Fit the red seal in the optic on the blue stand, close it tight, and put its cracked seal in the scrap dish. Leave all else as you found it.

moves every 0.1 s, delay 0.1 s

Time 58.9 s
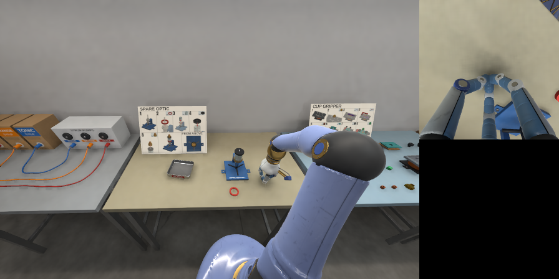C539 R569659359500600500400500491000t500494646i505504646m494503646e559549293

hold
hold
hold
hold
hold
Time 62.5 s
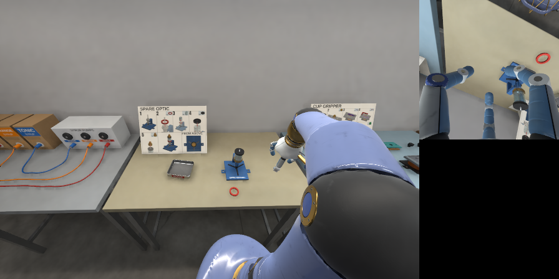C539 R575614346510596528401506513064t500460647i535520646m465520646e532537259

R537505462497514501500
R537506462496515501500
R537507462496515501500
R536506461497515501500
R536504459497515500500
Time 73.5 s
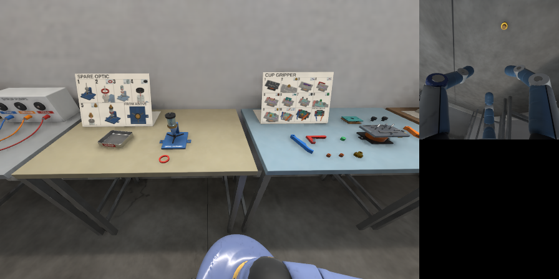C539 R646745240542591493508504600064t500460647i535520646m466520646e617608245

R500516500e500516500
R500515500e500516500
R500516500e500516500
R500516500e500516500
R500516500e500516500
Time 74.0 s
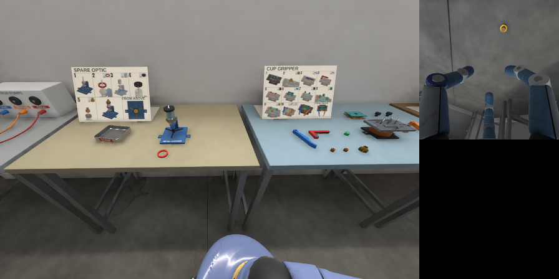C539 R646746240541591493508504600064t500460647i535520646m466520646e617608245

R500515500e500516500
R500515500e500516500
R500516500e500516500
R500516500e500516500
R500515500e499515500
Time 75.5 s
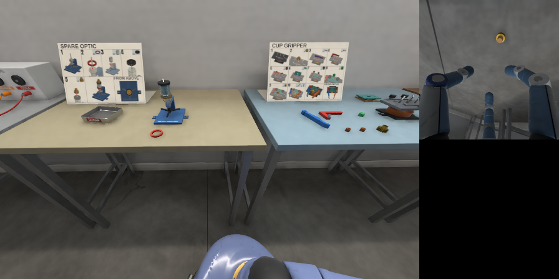C539 R646745240542591493508504600064t500460647i535520646m466520646e617608245

R500518500e500518500
R500518500e500518500
R500518500e500518500
R500517500e500517500
R500516500e500517500
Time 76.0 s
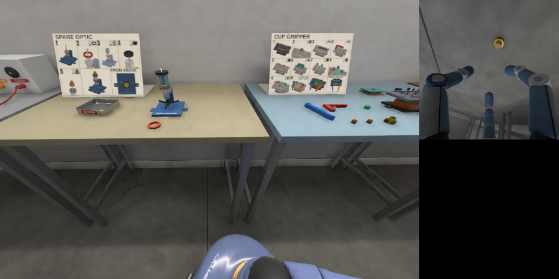C539 R646745240542591493508504600064t500460647i535520646m466520646e617608245

R500516500e500516500
R500514500e499514500
R500510500e499511500
R500507500e499507500
hold
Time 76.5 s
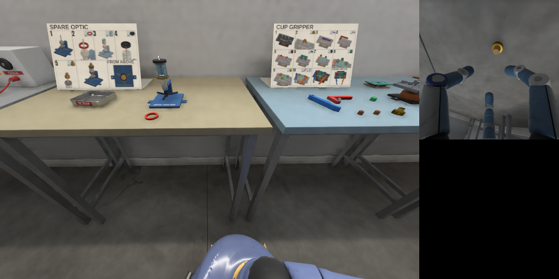C539 R646743240542591493508504600064t500460647i535520646m466520646e617606245

hold
hold
hold
R500502500500500501500
R501509500501500506500t500501500i499499500m501499500
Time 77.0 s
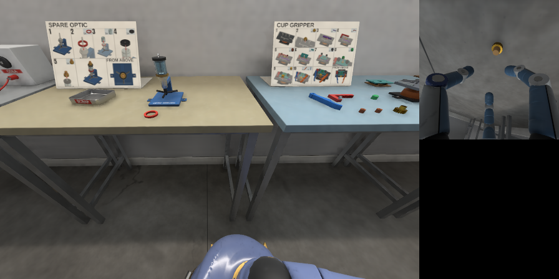C539 R647743240541591493508504600064t500460647i535520646m466520646e617605245

R502517499502500512500t500510498i488493497m511493497
R504526498503500517500t500502500i498499500m501499500
R506533497504500520500t500505499i494497499m506497499
R505537497504500520500t500498501i502501502m498501502
R503536498503500517500i501501501
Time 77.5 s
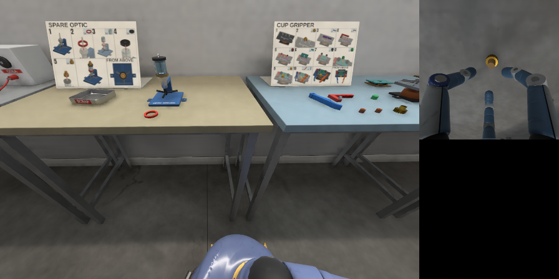C539 R648758239512599498507501600051t500466646i529517646m471517646e618618243

R501532500502500512500m498501501
R500527501501500507500
R500520501
R500513500
R500507500
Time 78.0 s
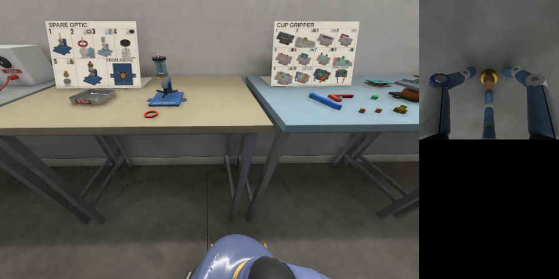C539 R648771239500600500507500600055t500464647i531518647m469518647e617634243

hold
hold
Rt500503500i498499500m502499500
Rt500508500i493496500m507496500
Rt500512500i490494500m510494500
Rt500512500i489494500m510494500
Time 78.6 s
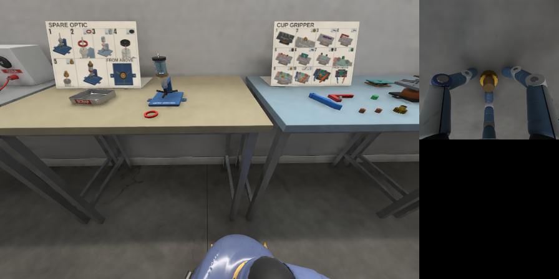C539 R648772239500600500507500600045t500472647i529517647m474514647e617634243

Rt500512500i488493499m510494500
Rt500505500i488493499m509495500
Rt500503500i489494499m502499500
Rt500507496i491495495m509495495
Rt500516492i481490489m519489488
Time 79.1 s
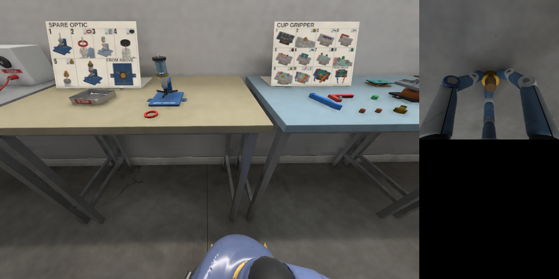C539 R648771239500600500507500600027t500480647i521512648m481510647e617634243

Rt500521488i474485483m526485482
R500499500t500514493i482490490m519489489
R500493500i483490491m517490490
R500487500t500513494m517489490
R500481500
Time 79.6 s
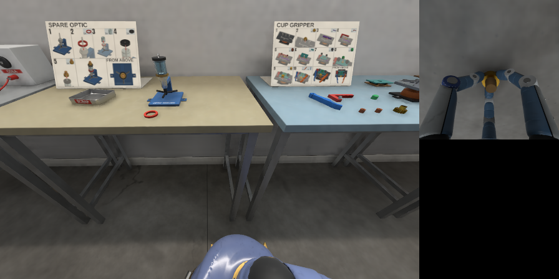C539 R648769239501600500507500600025t500482646i520511646m483510646e617631243

R500480500t500514493i481490490m518488489
R501486500t500516492i479488488m521487487
Rt500518490i477487486m523486485
Rt500519490i476486486m525485484
hold
hold
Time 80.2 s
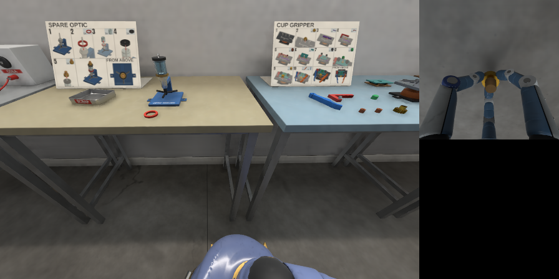C539 R648764239500600500507500600025t500482646i520511646m483510646e618625243

hold
R500500499
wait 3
R500499500
R500496500
R500493500e500493501
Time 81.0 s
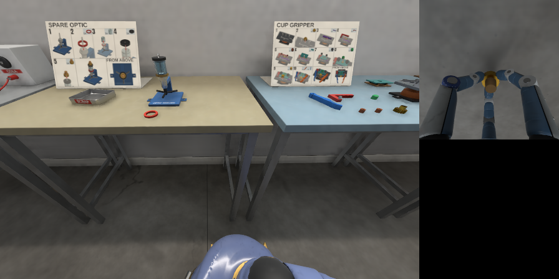C539 R648763239500600500507500600025t500482646i520511646m483510646e618625243

R501490500e500490502
R501487500e500487502
R499484500e500484500
R500480500e500481500
R500478500e500478500
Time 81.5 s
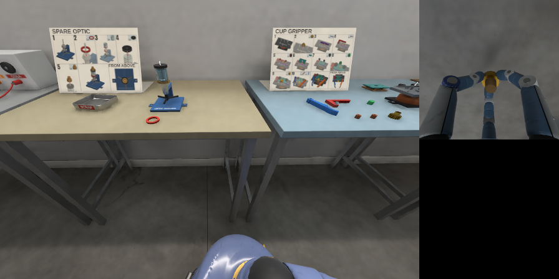C539 R648764239500600500507500600025t500482646i520511646m483510646e618626244

R500475500e500475500
R500472500m524484483e500473500
R500474500e500474500
R500478500e500479500
R500478500e500479500
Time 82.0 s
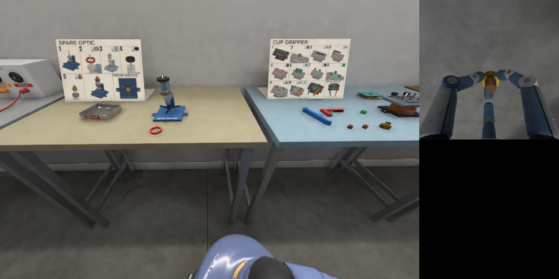C539 R648762239500600500507500600025t500482646i520512646m482509646e618624244

R500476500e500477500
R500477500e499477499
R500478500e499478499
R500478500e500478501
R500477500e500477501
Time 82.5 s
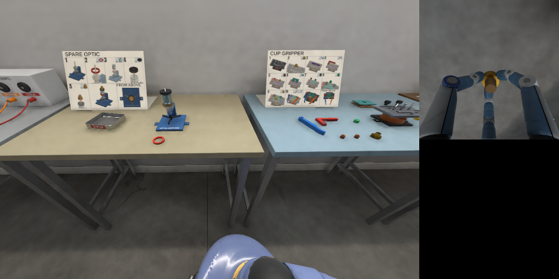C539 R648762239500600500507500600025t500482646i520512646m482509646e618624243

R500476500e500476500
R500478500e500478500
R500481500e500482500
R500479500e500480500
R500478500e500479500
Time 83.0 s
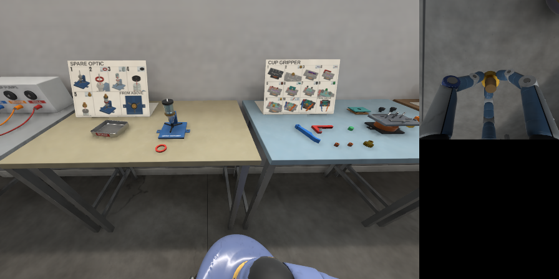C539 R648762239500600500507500600025t500482646i520512646m482509646e618624244

R500477500e500478500
R499477500e500477500
R500476500e500476500
R500479500e500479500
R500482500e500483499
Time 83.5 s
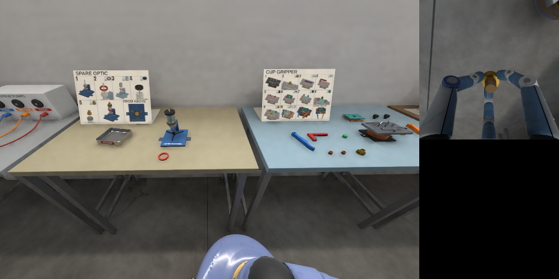C539 R648761239500600500507500600025t500482646i520512646m482509646e618623244

R500480500e500481499
R500477500e500478500
R500476500e500477501
R500477500e500477501
R500478500e500478501
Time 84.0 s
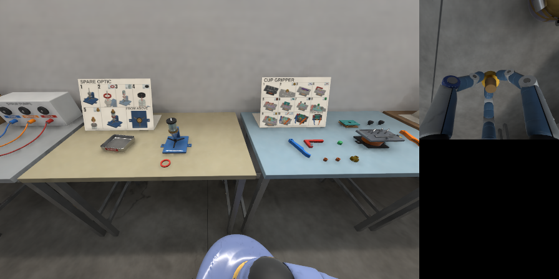C539 R648762239500600500507500600025t500482646i520512646m482509646e618624244

R500476500e500477500
R500477500e499476499
R500477500t499519490i477486487e499477499
R500476500e500476500
R500478500e500479500
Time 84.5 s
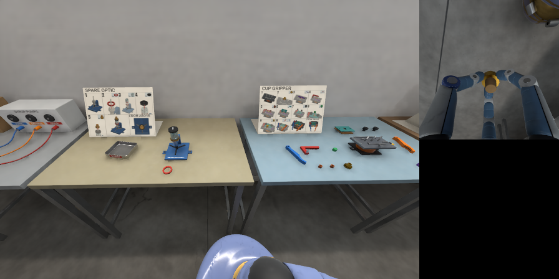C539 R648762239500600500507500600025t500482646i520511646m482509646e618624243

R500479500t499519490i478486487e500479501
R500477500t499520490e500477500
R500480500t499520490e500481500
R500481500t499520489e499480499
R500480500e500480501
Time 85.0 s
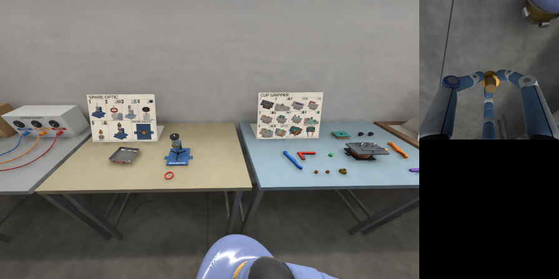C539 R648762239500600500507500600025t500482646i520511646m483509645e618624243

R500480500e500481500
R500484500e499483499
R500487500e500487501
R499490500e500490500
R499493500
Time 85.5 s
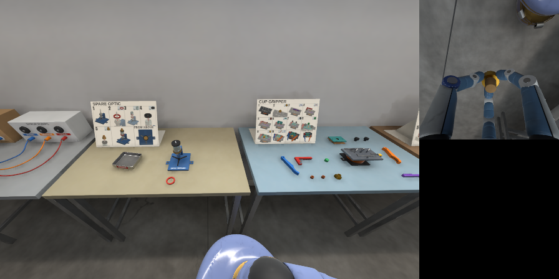C539 R648764239500600500507500600025t500482646i520511646m483509645e618626243

R500496500
hold
hold
hold
Rt499520489m525484483 B500502500
B502509500
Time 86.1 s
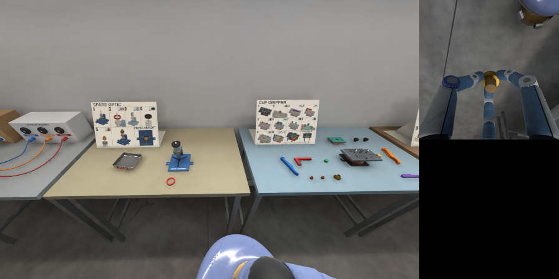C539 R648764239500600500507500600025t500482646i520511646m483509645e618626243

Rt499520489i478487488 B504520500
Rt499520489 B507531500
Rt499520489 B508540500
Rt499520489 B510549500
Rt499520489 B511556500
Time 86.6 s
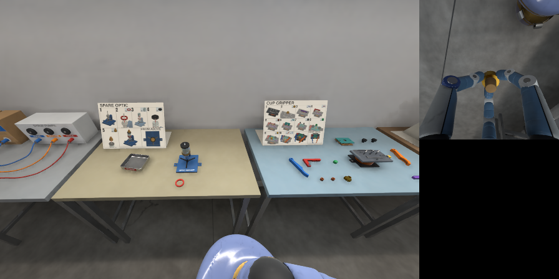C539 R648764239500600500507500600025t500482646i520511646m483509645e617626244

Rt499520489 B513561500
Rt499520489 B513564500
Rt499520489 B514566500
Rt499520489 B513566500
Rt499520489 B513564500
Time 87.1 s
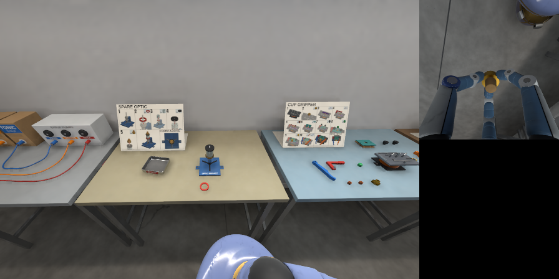C539 R648764239500600500507500600025t500482646i520511646m483509645e618626243

Rt499520489 B512559500
Rt499520489 B511553500
Rt499520489 B510546500
Rt499520489 B508537500
Rt499520489m525483482 B505528500
